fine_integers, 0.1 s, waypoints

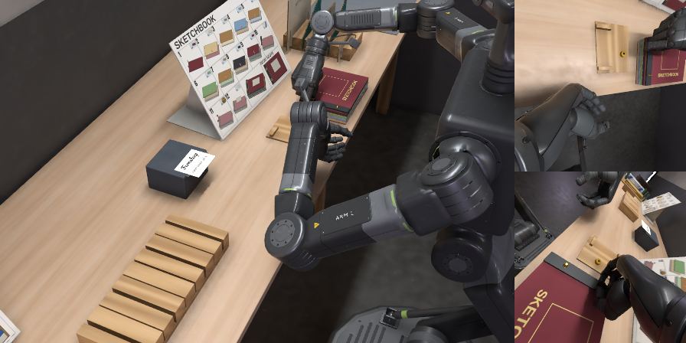R 480 -321 39, -1 -1 -100, 2 100 -1, 0, tips 17 35 106, 19 57 108, 7 44 67, -10 40 60, -21 40 54. L 321 -136 89, -57 -73 -38, -57 1 82, 18, tips 15 -30 125, 21 -64 126, 4 -63 126, -12 -64 122, -27 -66 109. Base. Camera 5 1027 1016, 33 -68 -66, -90 -43 0
47975,-32057,3906,-254,-31352,162,43,1676,3511,10602,1948,5701,10751,660,4408,6708,-964,4019,5962,-2101,4023,5392,32056,-13578,8899,16582,-10556,-1227,1848,1502,-2992,12472,2073,-6354,12558,396,-6325,12561,-1218,-6375,12186,-2717,-6580,10945,0,0,0

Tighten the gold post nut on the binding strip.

47947,-32062,3917,-9985,-29745,65,0,1897,4334,10227,1973,4869,10306,660,4408,6408,-964,4119,5662,-2101,4123,5192,32131,-13543,8863,16635,-10504,-1218,1895,1494,-3004,12471,2075,-6349,12559,397,-6392,12561,-1217,-6442,12186,-2725,-6586,10944,-6,23,1
